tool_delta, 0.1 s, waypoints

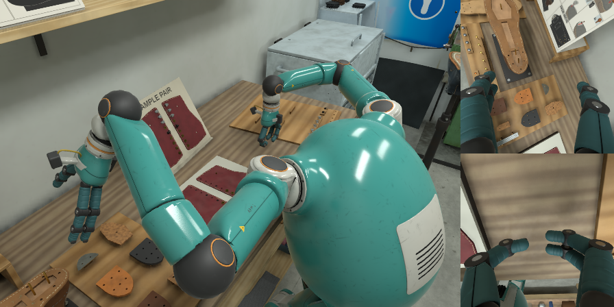R 143 727 1079, -1 100 0, 56 1 83, 23, tips 0 -21 129, 12 20 130, -12 20 131. L -319 482 489, -54 82 -18, -55 -19 81, 126, tips 0 75 145, 12 -74 147, -12 -74 147. Base. Camera 1611, 0 58 81, 100 0 0

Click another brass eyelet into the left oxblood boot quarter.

R485584499500499501499t500500500i500500500m500500500 L500500500 B500500500
